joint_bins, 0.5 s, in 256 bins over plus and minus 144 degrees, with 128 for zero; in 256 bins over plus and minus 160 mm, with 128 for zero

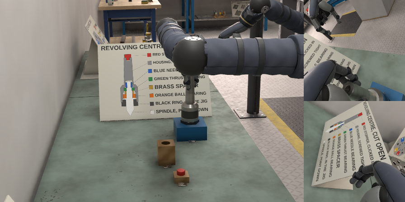R joints 70 59 -53 128 63 -91 53, 481 -219 218, -1 0 -100, 99 11 -1, 47, tips 15 16 124, 24 78 126, 6 78 125, -10 40 66, -21 39 59. L joints 93 37 -89 93 117 -64 -44, 515 61 182, 0 0 -100, 7 100 0, 21, tips 24 -28 124, 24 -67 126, 4 -61 124, -10 -42 56, -22 -42 51. Torso joints 688. Base. Camera -118 1423 609, 47 -83 -31, -87 -49 -3

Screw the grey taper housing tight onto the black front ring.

128 128 128 128 128 128 128 124 128 128 128 128 128 128 128 128 128 128 128 128 128 128 128 134 130 130 128 132 123 130 136 122 139 129 128 119 128 129 112 129 128 129 132 128 129 131 128 128 128 128
